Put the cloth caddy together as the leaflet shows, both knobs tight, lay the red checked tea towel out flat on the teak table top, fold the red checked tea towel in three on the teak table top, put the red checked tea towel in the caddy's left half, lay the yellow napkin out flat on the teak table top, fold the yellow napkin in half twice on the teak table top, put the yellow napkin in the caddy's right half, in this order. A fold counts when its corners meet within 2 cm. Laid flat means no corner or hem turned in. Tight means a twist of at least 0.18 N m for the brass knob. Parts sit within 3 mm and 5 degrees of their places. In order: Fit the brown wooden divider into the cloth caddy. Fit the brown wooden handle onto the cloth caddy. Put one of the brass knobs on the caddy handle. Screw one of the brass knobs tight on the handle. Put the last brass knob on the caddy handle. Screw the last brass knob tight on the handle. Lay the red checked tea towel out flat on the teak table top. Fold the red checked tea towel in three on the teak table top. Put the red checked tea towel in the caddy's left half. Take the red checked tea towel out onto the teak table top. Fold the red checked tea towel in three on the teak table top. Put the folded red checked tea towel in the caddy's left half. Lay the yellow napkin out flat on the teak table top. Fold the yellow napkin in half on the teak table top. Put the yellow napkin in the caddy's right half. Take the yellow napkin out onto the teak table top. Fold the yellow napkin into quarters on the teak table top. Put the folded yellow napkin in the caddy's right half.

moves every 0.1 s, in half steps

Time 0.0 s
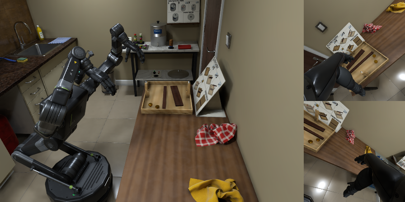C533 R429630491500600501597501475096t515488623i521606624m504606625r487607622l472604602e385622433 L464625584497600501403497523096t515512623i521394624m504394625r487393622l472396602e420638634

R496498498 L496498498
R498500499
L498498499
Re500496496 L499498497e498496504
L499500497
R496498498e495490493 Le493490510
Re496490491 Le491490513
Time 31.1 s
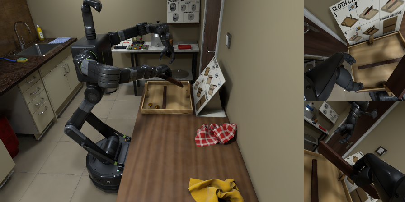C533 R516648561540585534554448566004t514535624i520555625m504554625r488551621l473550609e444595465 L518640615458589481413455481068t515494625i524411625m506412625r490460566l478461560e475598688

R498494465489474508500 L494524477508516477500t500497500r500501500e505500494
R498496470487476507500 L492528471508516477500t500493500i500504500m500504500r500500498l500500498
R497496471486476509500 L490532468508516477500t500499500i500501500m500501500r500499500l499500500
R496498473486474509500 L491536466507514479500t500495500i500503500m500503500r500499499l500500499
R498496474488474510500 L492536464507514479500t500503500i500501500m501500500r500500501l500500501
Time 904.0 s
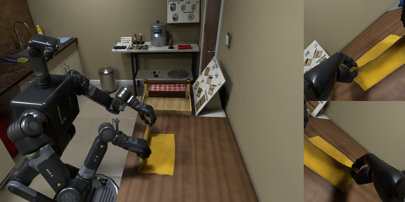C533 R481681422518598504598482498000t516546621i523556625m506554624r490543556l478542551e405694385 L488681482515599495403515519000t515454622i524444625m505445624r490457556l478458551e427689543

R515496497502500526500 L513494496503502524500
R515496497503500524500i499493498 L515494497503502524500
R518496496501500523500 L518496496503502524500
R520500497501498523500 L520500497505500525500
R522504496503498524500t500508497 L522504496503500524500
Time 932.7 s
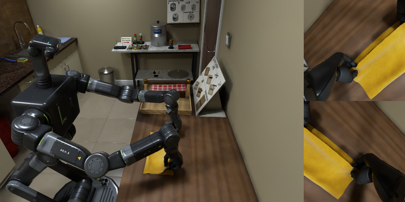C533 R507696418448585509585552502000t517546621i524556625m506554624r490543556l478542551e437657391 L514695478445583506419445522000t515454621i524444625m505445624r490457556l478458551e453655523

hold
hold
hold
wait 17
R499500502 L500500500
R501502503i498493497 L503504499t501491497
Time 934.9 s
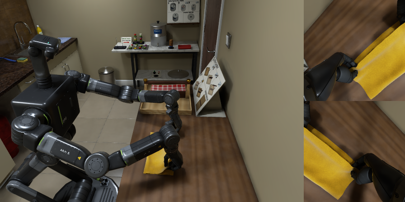C533 R507696418448585509585552502000t517546621i524556625m506554624r490543556l478542551e437657391 L514696478445583506419445522000t515454621i524444625m505445624r490457556l478458551e453655523

R506500501501502498500t499503499i498496498m500498498r500499502l500499501 L508502497499500497500t501496499i499504499m501502499r500501502l500501501
R512498499501502494500t499495502i499500499m501502500r500498506l501499503 L514500498498500495500t500505501i499500500m501498500r500501504l501502505
R515494497501502489500t498483503i500509500m501510501r501497507l501497506 L516496499498498490500t500517502i500492500m501490501r500501506l500501506
R517494498498500486500t498487503i500504500m501505501r500499507l501498507 L518494500498498487500t499512502i500497500m500496501r500501505l501502507
R517490498497502485500t499486502i500509501m500509501 L518492500498498486500t499513502i501492501m500493501r500500502
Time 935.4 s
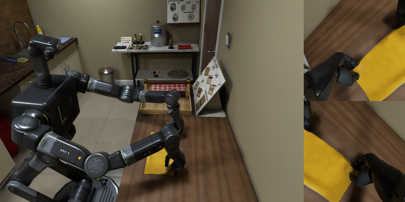C533 R511696418454589509589546501013t515533624i524562625m507561625r490540564l479539558e437657391 L518696478451587505416451522013t515467624i524439625m506439625r490459562l479461558e453655522

R515488501496502482500t500496501i500502501m500503501r500501503 L517490498499500484500t500504501i500497500m500498500r500500502
R512486499498502483500t500492500i500507500m500507500r500500502l500500501 L514486498499500481500t500508500i500492500m500492500r500500502l500500501
R510482498498500483500t500499500i500501500m500501500 L512482499499500481500t500501500i500499500m500498500
R508478497498502483500t500494500i500506500m500506500 L507478499498498483500t500506500i500494500m500494500r500500502
R505476498498502483500t500499500i500501500m500501500 L505476498498498483500t500502500i500498500m500498500
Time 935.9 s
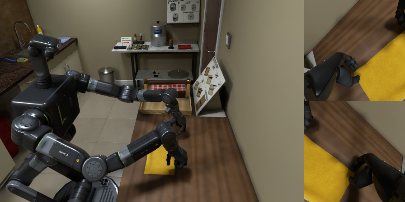C533 R515692417468594508595532499028t515526625i524568626m507568625r490540566l479539559e436658388 L522692477464593503409464522027t515474624i524432625m506432625r490459565l479461559e452656525

R500476500498502483500t500493500i500507500m500507500 L503474499498498483500t500508500i500492500m500493500r500501501
R497474501498500483500t500491500i500508500m500508500 L498474499498500483500t500509500i500492500m500492500r500501501
R495474502497500485500i500508500 L497474501499500484500i500493500e497504523
R495476502496500487500t500499500i500500499m499500500e493500483 L496476500498500486500t500501500i500499500m500499500
R495478502498500487500t500498500i500502500m500502500 L496476500498500486500t500502500i500498500m500498500
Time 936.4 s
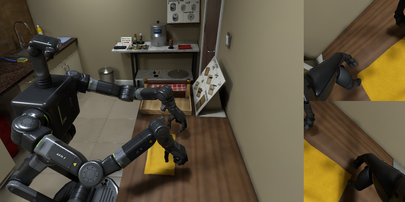C533 R515687417481598505598519498042t515518625i524575625m506575625r490540566l479539559e433660384 L523686477478597502405478522043t515482624i524424625m506424625r490460566l479461559e452658531

R495476502498500487500 L493478501498500486500
R493476501498500487500 L493476501500500487500
R493474501498500487500 L494474503500498487500
R493474501498500487500 L490474502499500488500
R492474503498500487500 L489478503499500488500
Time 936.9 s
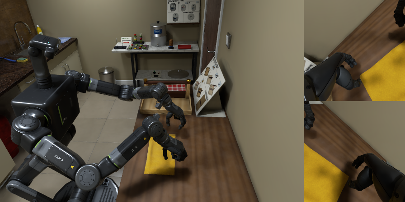C533 R514681418492600503600508497047t514516625i524578626m507578626r490540566l479539559e431661380 L522681477489599502403489521047t515484624i524422625m507422625r490460566l479461559e450660535

R490476502498500487500 L489478503499500488500
R488480501497500489500t501499500 L490480502499500488500t500501500
R490484502497502492500 L491482500500500491500
R490486502498502495500 L493486501499500493500
R495490502499500497500 L495490502
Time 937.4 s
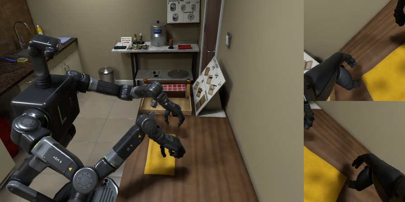C533 R513677418500600501600501497047t515516625i524578626m507578626r490540566l479539559e430662378 L521677477497600501402497521048t515485624i524422625m507422625r490460566l479461559e449661538

hold
R497498501
hold
hold
R492496494 L495500497500504500500t500501500i500499500m500499500
R483494489499500497500 L491502495500512500500t500502500i500497500m500497500
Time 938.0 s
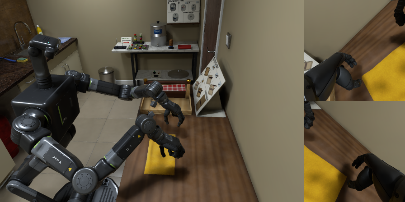C533 R512677417500600501600500497047t515516625i524578626m507578626r490540566l479539559e429662377 L520677477497600501403497523048t515485624i524422625m507422625r490460566l479461559e449661538

R475492483500500496500 L487504491501520498500t500503500
R468490479501500494500 L483506489501524498500
R461488475499500493500 L481510485498530499500t500504500i500497500m500497500
R458486473499500493500 L479512484498534499500t500502500
R455486474498500495500 L479510484498534499500t500504500i500495500m500495500
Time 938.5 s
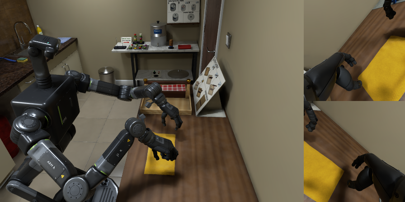C533 R504674411506600501600495497047t515516625i524578626m507578626r490540566l479539559e423665370 L516680474498600502411498546057t515489624i524417625m507417625r490460566l479461559e448663540

R455484474500498496500 L480510483500534500500t500502500i500498500m500498500
R454484476501498494500 L480512483500534500500t501505500i500495500m500495500
R454484476499500493500 L481512481500534500500t501502500i500498500m500498500
R454484476499500493500 L481512481498536499500t500505500i500495500m500495500
R454484476499500493500 L481510481498536499500t500502500i500498500m500498500
